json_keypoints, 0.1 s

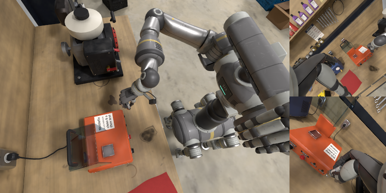R 609 -67 180, -1 0 -100, 100 1 -1, 7, tips 13 29 105, 18 48 106, 4 49 106, -10 42 102, -23 43 92. L 385 197 573, 0 0 -100, -100 0 0, 81, tips 13 10 103, 18 -89 104, 3 -89 105, -11 -90 102, -24 -88 86. Camera 632 212 837, -15 -42 -90, -97 25 5
{"right": {"points": [609.6, -66.9, 300.0, 595.3, -66.9, 180.1, 622.2, -66.7, 179.9], "thumb": [13.1, 28.8, 104.6], "index": [18.0, 48.0, 105.6], "middle": [3.6, 48.7, 106.2], "ring": [-10.4, 41.9, 102.5], "little": [-23.5, 43.4, 91.8]}, "left": {"points": [385.4, 196.6, 692.9, 335.1, 196.6, 572.9, 435.7, 196.6, 572.9], "thumb": [12.6, 10.3, 103.3], "index": [17.8, -89.0, 104.3], "middle": [3.3, -89.5, 105.3], "ring": [-10.6, -90.1, 102.1], "little": [-23.6, -87.9, 85.7]}}

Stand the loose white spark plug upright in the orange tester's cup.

{"right": {"points": [625.5, -18.8, 304.0, 615.1, -18.6, 184.1, 635.1, -18.4, 184.0], "thumb": [13.0, 38.0, 101.7], "index": [16.9, 42.7, 103.8], "middle": [3.9, 43.8, 104.1], "little": [-23.4, 43.4, 91.8]}, "left": {"points": [384.3, 196.7, 693.5, 334.1, 196.6, 573.5, 434.7, 196.6, 573.5]}}
